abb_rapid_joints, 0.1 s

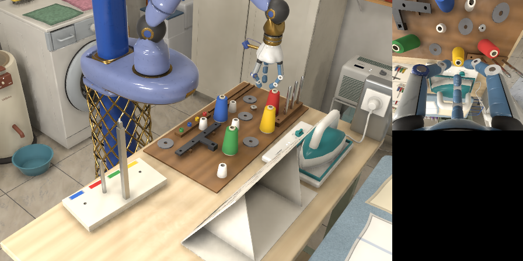R joints -27 27 -28 93 13 64 -69, 533 54 196, -1 -1 -100, 43 90 -1, 29, tips 0 -23 147, 19 11 146, -20 11 146. Torso joints 593. Base. Camera 1094 -1110 916, -47 65 -59, 79 61 4
MoveAbsJ [-27.1,26.9,-27.6,92.7,13.1,64.1,-68.6], vmax, fine, tool0;
g_MoveTo 29.3;
Set_thumb [0.0,-22.7,146.8];
Set_index [19.5,11.1,146.3];
Set_middle [-20.0,11.1,146.4];
Set_torso [593.2];
Set_base [0.0,0.0,0.0];

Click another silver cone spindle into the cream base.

MoveAbsJ [-29.4,31.1,-25.2,85.4,14.0,66.7,-64.0], vmax, fine, tool0;
g_MoveTo 29.2;
Set_thumb [0.0,-22.9,146.8];
Set_index [20.0,11.5,146.1];
Set_middle [-19.8,11.5,146.1];
